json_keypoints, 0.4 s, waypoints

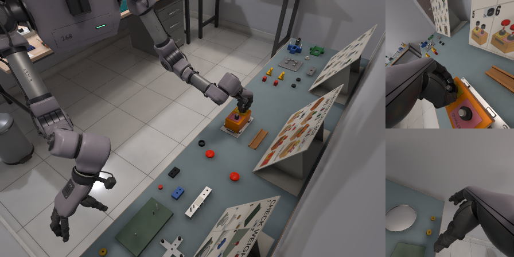R 562 -289 1039, 11 -1 -99, 5 -100 2, 96, tips 15 -12 123, 26 105 124, 5 106 125, -16 106 122, -40 102 103. L 413 504 887, 0 0 -100, 9 -100 0, 23, tips 15 -29 124, 22 -67 125, 5 -68 125, -11 -40 61, -27 -38 55. Base. Camera 988 -228 1720, -55 41 -73, 62 79 -2
{"right": {"points": [548.7, -288.1, 1158.1, 559.3, -231.6, 1037.9, 564.6, -347.4, 1039.8], "thumb": [15.0, -12.0, 123.1], "index": [25.9, 105.4, 124.4], "middle": [5.0, 106.3, 125.3], "ring": [-16.1, 106.2, 121.7], "little": [-39.7, 102.0, 103.2]}, "left": {"points": [413.0, 503.4, 1007.2, 415.2, 482.4, 887.1, 411.4, 525.2, 887.2], "thumb": [15.1, -29.4, 123.6], "index": [22.3, -66.9, 124.9], "middle": [5.0, -67.8, 124.5], "ring": [-11.4, -40.3, 60.8], "little": [-27.1, -37.7, 55.4]}, "base": [0.0, 0.0, 0.000]}

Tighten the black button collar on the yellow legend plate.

{"right": {"points": [548.7, -287.4, 1158.0, 559.5, -230.9, 1037.8, 564.7, -346.8, 1039.7]}, "left": {"points": [411.2, 503.6, 1007.1, 402.1, 494.3, 887.0, 422.5, 513.8, 887.2], "thumb": [17.9, -49.9, 116.7], "index": [21.2, -55.4, 122.0], "middle": [5.0, -57.3, 120.6], "ring": [-11.4, -41.3, 57.2], "little": [-27.1, -38.7, 52.7]}}
